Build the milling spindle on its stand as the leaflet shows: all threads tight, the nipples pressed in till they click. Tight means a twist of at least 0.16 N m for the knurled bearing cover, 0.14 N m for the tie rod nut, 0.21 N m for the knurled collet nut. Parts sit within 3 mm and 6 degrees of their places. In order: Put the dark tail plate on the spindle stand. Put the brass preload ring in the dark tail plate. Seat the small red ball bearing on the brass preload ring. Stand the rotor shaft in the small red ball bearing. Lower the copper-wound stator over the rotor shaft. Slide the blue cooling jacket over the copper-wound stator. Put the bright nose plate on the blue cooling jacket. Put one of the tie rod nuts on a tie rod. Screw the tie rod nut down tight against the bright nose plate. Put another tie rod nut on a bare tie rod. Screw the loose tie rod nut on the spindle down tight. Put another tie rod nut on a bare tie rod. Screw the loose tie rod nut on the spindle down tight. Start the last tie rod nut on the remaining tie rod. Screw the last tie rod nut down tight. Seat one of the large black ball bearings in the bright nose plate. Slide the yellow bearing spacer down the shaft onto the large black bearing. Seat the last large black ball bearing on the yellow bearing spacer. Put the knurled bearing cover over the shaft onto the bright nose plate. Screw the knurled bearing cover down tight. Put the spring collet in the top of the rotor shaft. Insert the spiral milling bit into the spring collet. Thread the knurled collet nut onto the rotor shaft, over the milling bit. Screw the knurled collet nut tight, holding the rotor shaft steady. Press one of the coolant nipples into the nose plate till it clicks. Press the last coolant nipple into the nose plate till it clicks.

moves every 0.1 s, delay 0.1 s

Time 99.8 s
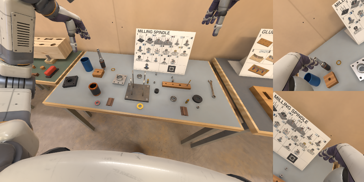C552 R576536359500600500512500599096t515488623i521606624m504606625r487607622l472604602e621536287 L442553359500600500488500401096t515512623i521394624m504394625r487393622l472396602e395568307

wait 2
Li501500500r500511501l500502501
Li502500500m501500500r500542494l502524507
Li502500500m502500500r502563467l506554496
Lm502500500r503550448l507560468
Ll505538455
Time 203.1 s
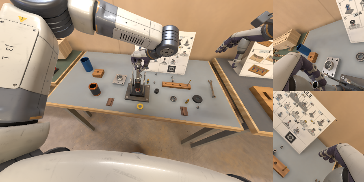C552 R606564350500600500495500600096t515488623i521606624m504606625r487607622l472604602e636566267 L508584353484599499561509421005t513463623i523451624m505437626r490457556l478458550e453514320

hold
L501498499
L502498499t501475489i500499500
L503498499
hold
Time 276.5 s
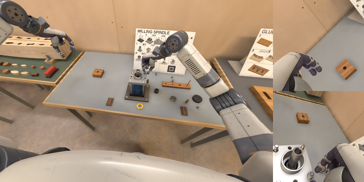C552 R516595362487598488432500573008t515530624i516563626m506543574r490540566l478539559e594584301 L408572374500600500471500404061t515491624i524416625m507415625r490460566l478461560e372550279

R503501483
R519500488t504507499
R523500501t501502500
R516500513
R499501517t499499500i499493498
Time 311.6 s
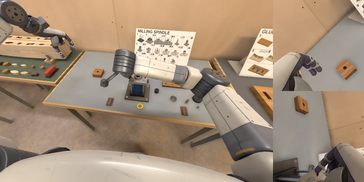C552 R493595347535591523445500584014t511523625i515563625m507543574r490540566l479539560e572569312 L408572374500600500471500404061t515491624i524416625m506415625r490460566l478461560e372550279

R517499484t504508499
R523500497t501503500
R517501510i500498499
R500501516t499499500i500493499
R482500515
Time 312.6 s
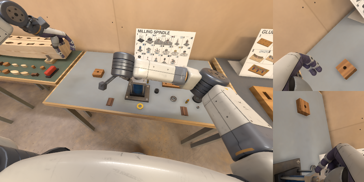C552 R494595344535591523445500583008t515529624i515563625m507543574r490540566l479539560e571569312 L408573374500600500471500404061t515491624i524416625m506415625r490460566l478461560e372550279

R517501509t500501500
R500501515t499499500i500494499
R482500514
R476500503e478493505
R483500491e485496503
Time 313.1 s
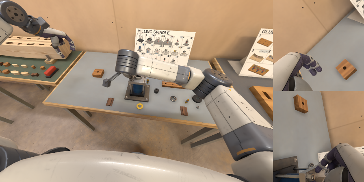C552 R495595348535591523445500584011t513527625i515563625m507543574r490540566l479539560e573569312 L408572374500600500471500404061t515491624i524416625m506415625r490460566l478461560e372550279

R500499483t505506499
R516499484t505509499
R523500497t501503500
R518501510
R500501515t499499500i501494499
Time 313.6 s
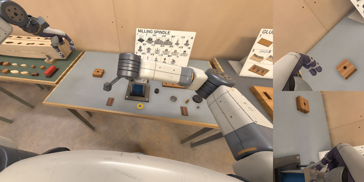C552 R498595344535591524445500583009t516531624i515567626m507543574r490540566l479539560e576569311 L408572374500600500471500404061t515491624i524416625m506415625r490460566l478461560e372550279

R482500514
R476499503
R481500492
R488499490
Rt505509499
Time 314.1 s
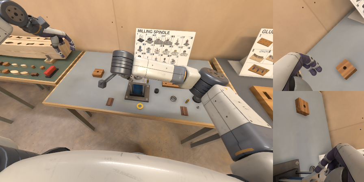C552 R491595346535591523445500583013t513525625i515563625m507543574r490540566l479539560e570568312 L408572374500600500471500404061t515491624i524416625m507415625r490460566l478461560e372550279

hold
R500501500t501501500
Rt500499500
hold
R506500496
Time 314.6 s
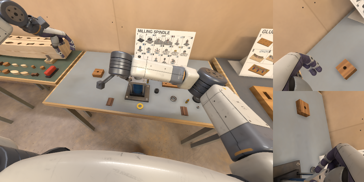C552 R491595345535591523445500584007t516531624i515563625m507543574r490540566l479539560e569568312 L408572374500600500471500404061t515491624i524416625m506415625r490460566l478461560e372550279

R518500490
R524500493e523501496
R522500504e520496497
R510501514i500495499e509497499
R491500517i500494499
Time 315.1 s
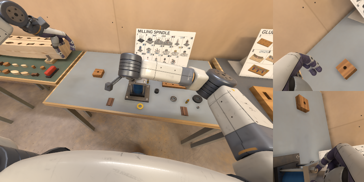C552 R499595345535591523445500584009t515530624i515565626m507543574r490540566l479539560e577569311 L408573374500600500471500404061t515491624i524416625m506415625r490460566l478461560e372550279

R478499509i500499499
R477500496
R489500490i500501500
R504499492t505508499
R513500499t503507499
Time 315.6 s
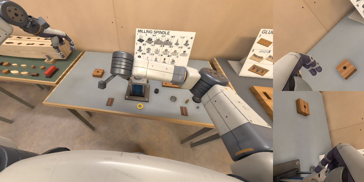C552 R492595346535591523445500583010t515527625i515563625m507543574r490540566l479539560e570568312 L408573374500600500471500404061t515491624i524416625m506415625r490460566l478461560e372550279

R510501501
Rt499500500
hold
hold
Rt500499500
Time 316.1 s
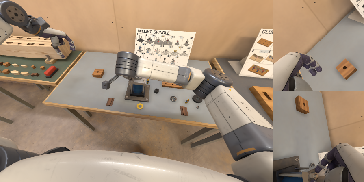C552 R496595346535591523445500584007t515531624i515563625m507543574r490540566l479539560e574569312 L408573374500600500471500404061t515491624i524416625m506415625r490460566l478461560e372550279

R502500496
R504500489
R508500492
R512500503
R506500513i501494499
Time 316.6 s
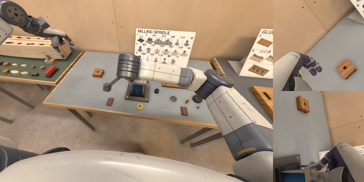C552 R498595343535591524445499583010t515530624i515569626m507543574r490540566l479539560e575569311 L408573374500600500471500404061t515491624i524416625m506415625r490460566l478461560e372550279

R491500517i501493499
R478500509i500498500
R478500496
R491500486i499501500e493496502
R509499482t506508499e510498499
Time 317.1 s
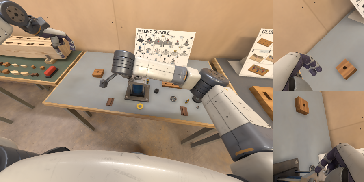C552 R492595346535591523445500584014t511524625i516562625m507543574r490540566l479539560e571569312 L408573374500600500471500404061t515491624i524416625m506415625r490460566l478461560e372550279

R521500491i500501500
R522500504t500501500
R510501513
R490500516i500494499
R477500509i500498500
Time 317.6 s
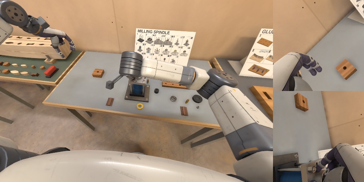C552 R498595346535591523445500584008t515531624i515564626m507543574r490540566l479539560e577569311 L408572374500600500471500404061t515491624i524416625m507415625r490460566l478461560e372550279

R477500497
R491500486i500501500
R509500482t506508499
R522500491
R522500504t501501500
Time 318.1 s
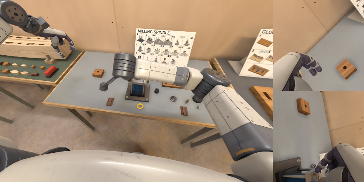C552 R495595343535591524445500583009t515530624i515565626m507543574r490540566l479539560e572569312 L408572374500600500471500404061t515491624i524416625m506415625r490460566l478461560e372550279

R510501514i500495499
R490500516i500494499
R478499509i500498500
R477500496
R491500486i500501500
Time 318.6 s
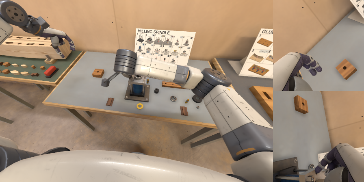C552 R494595348536591523445500584012t511525625i515563625m507543574r490540566l479539560e572569312 L408572374500600500471500404061t515491624i524416625m506415625r490460566l478461560e372550279

R509499482t506508499e510498499
R522500491e521498497
R522500504t500501500
R510501513i500495499
R490501516i500494499
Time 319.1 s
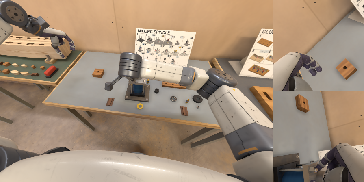C552 R499595345535591523445500584008t516531624i515566626m507543574r490540566l479539560e577568311 L408572374500600500471500404061t515491624i524416625m506415625r490460566l478461560e372550279

R477500509i500498500
R477500497
R488500489i500501500
R501499488t506508499
R512500490t504507498
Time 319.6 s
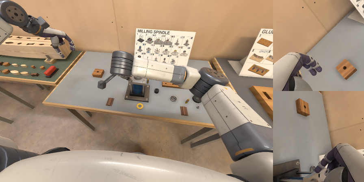C552 R492595345535591523445500583010t514528625i515563625m507543574r490540566l479539560e570568312 L408572374500600500471500404061t515491624i524416625m506415625r490460566l478461560e372550279

R516501490t501502499
R514500491t500499500
R511500494i500496499
R507500496t499499501i501490499
R505501497i501486498
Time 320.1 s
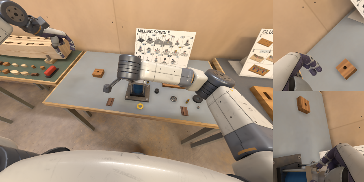C552 R498595341535591524445499583013t516530624i514574627m507543574r490540566l479539560e576569311 L408573374500600500471500404061t515491624i524416625m506415625r490460566l478461560e372550279

Rt499500500i501483497
Ri502480496
Ri503479496
Ri503477495
R501500495i504476494e501494501
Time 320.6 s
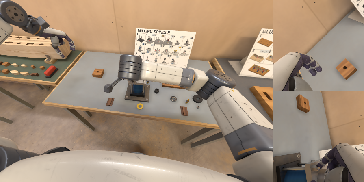C552 R499595342535591523445499584013t515530624i514573627m507543574r490540566l479539560e576570310 L408573374500600500471500404061t515491624i524416625m507415625r490460566l478461560e372550279

R502500494i504475494e503491501
R503500494i504474493e504490501
R503500495i504475493e505490501
R503500497i503480493
R506499505i499506502
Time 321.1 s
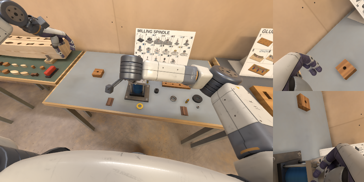C552 R500594341535591523445500584000t515530624i518547620m507543574r490540566l479539560e578565312 L408572374500600500471500404061t515491624i524416625m506415625r490460566l478461560e372550280

R503501512i497515505
R497501517i497516505
R490500512
R485499504i499507502
R488500499
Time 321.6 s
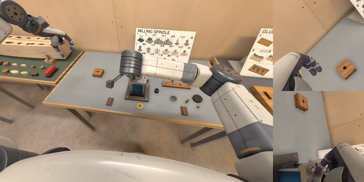C552 R498594346535591523445500584007t515530624i515562625m507543574r490540566l479539560e578564312 L408572374500600500471500404061t515491624i524416625m506415625r490460566l478461560e372550279

hold
hold
hold
hold
R501500493
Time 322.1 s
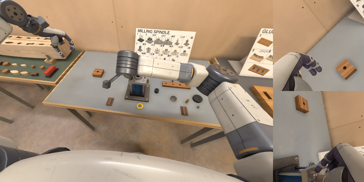C552 R496594346535591523445500584008t515530624i515563626m507543574r490540566l479539560e575564312 L408572374500600500471500404061t515491624i524416625m507415625r490460566l478461560e372550279

R503500487
R509500495
R511500508i500495499
R498500515i501492498
R482500515i500497499
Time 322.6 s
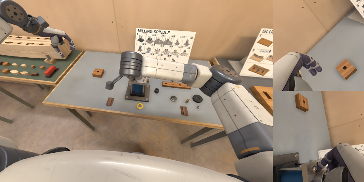C552 R499594346535591523445500584008t515530624i515564626m507543574r490540566l479539560e578565312 L408572374500600500471500404061t515491624i524416625m506415625r490460566l478461560e372550279

R476500503i500499500
R482500491i500501501e484495503
R494500487t505506499e496496501
R507500490t506508499e507499499
R516501490t502503500e515503497
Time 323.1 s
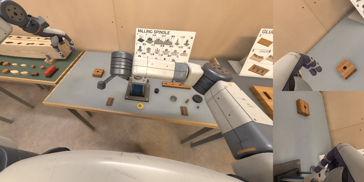C552 R493594345535591523445500584009t515529624i515563626m507543574r490540566l479539560e571564313 L408572374500600500471500404061t515491624i524416625m507415625r490460566l478461560e372550280

R517500488
R514500490t499499500i500499499
R511501494i500492498
Ri500486497
Ri501481497
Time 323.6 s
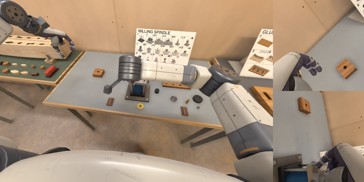C552 R498595340534591524444499583015t515530624i515577627m507543574r490540566l479539560e578565311 L408573374500600500471500404061t515491624i524416625m506415625r490460566l478461560e373550279

Ri501478496
Ri502475495
Ri503473494
Ri504471493
R506500497i504469492
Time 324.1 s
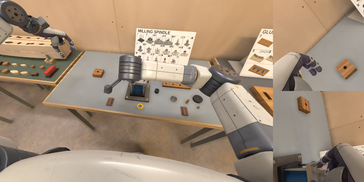C552 R498595341534591524444499583014t515530624i514576627m507543574r490540566l479539560e578565311 L408573374500600500471500404061t515491624i524416625m506415625r490460566l478461560e373550279

R507500496i504467491
R508500496i505466490
R508500497i506464489
R508500498i506464488
R505500501i502486495
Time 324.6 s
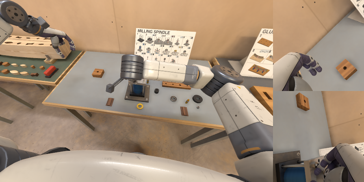C552 R500595341535591523445500584000t515530624i518546619m507543574r490540566l479539560e579565311 L408573374500600500471500404061t515491624i524416625m507415625r490460566l478461560e372550279

R500500512i497515507
R494501519i497521509
R488500512i497518506
R485500501
R490500498i499504500
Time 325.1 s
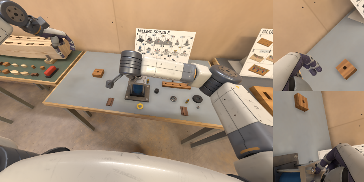C552 R498595346535591523445500584007t515530624i516561625m507543574r490540566l479539560e578565311 L408573374500600500471500404061t515491624i524416625m507415625r490460566l478461560e372550279

R496500499
hold
hold
R502500492
R504500487
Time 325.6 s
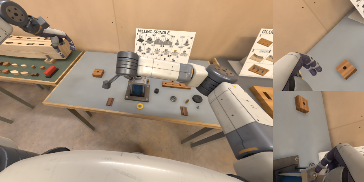C552 R496595346535591523445500584008t515530624i516563625m507543574r490540566l479539560e575565312 L408572374500600500471500404061t515491624i524416625m507415625r490460566l478461560e372550279

R509500496
R510500508
R498500515i501493499
R482500514i500497500
R476500503i500499500
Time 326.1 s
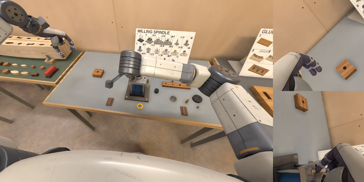C552 R497595347535591523445500584008t515530624i516563625m507543574r490540566l479539560e577565312 L408572374500600500471500404061t515491624i524416625m507415625r490460566l478461560e372550279

R482500491i500501500
R495500488t504506499e496497501
R507500490t505509499
R516500489t501503500
R518500486t500501500
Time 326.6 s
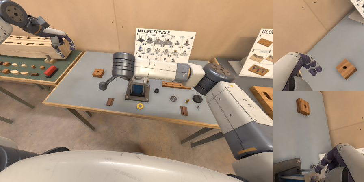C552 R494595344535591523445500584007t516531624i516563625m507543574r490540566l479539560e573564313 L408572374500600500471500404061t515491624i524416625m507415625r490460566l478461560e372550279

R514500490t499499500
R511501494i500491499
R509501498i500485498
Ri500481497
Ri500478496
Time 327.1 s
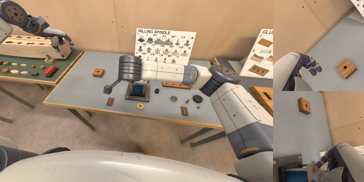C552 R498594340534591524444499583014t515531624i515578627m507543574r490540566l479539560e578565311 L408573374500600500471500404061t515491624i524416625m506415625r490460566l478461560e373550279

Ri501475495
R508502499i501473494
R510502500i502471493
R513501501i503469492
R516501503i504467491
R516503504i505465490
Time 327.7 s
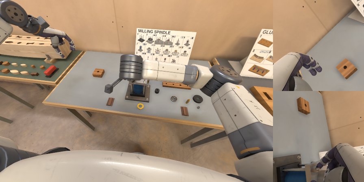C552 R500593342535591524445499583010t515531624i514569626m507543574r490540566l479539560e579565311 L408573374500600500471500404061t515491624i524416625m506415625r490460566l478461560e373550279

R503503510i501490497
R492500518i497513505
R485500513i497518507
R485500503i497515504
R491500498i499507502
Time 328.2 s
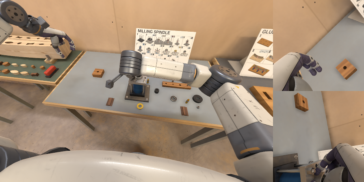C552 R498595346535591523445500584005t515531624i516559624m507543574r490540566l479539560e578565311 L408572374500600500471500404061t515491624i524416625m506415625r490460566l478461560e372550279

hold
hold
R500500500
Rt500498500i499502500
R500496500
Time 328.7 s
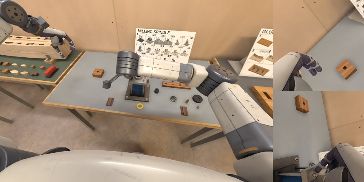C552 R496595346535591523445500584007t515530624i515563626m507543574r490540566l479539560e575565312 L408572374500600500471500404061t515491624i524416625m506415625r490460566l478461560e372550279

R499490500i500502500
R498481499
R497474498e495482503
R497473498e497475503
R497478498e498472503
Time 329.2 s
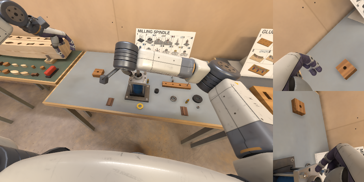C552 R495586345535591523445500584010t515529624i515565626m507543574r490540566l479539560e574561313 L408573374500600500471500404061t515491624i524416625m507415625r490460566l478461560e372550279

R498488499e499481501 Le501500500
hold
hold
R501502499
hold
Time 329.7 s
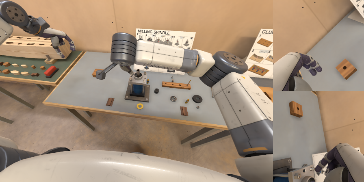C552 R495582345535591523445500584010t515529624i515565626m507543574r490540566l479539560e573553314 L408573374500600500471500404061t515491624i524416625m506415625r490460566l478461560e372550279

hold
R503495502499500502500
R507489505497499505500
R515485509494497508500
R522483513492496511500
R528486518491496513500
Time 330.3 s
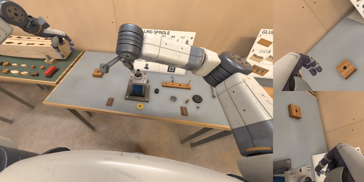C552 R498578347529594520443500582010t515529624i515565626m507543574r490540566l479539560e578554313 L408573374500600500471500404061t515491624i524416625m506415625r490460566l478461560e372550279

R530492520490495514500
R531501520489495514500
R529510518489495514500
R524520516489495514500
R518528513490496513500
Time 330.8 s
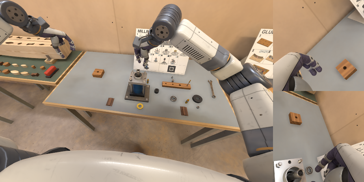C552 R512576356504600503436501577010t515529624i515565626m507543574r490540566l479539560e595562307 L408573374500600500471500404061t515491624i524416625m506415625r490460566l478461560e372550279

R511532508492497510500
R506531504493497508500
R502525501496498505500
R500520500
R500513500
